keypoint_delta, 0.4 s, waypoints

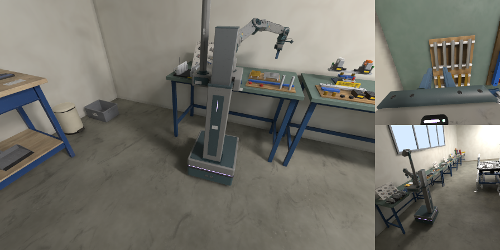R 869 386 1729, 0 100 0, -39 0 -92, 26. Base. Camera 569, 0 57 82, 100 0 0

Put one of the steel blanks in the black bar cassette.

R502653506 B500500500
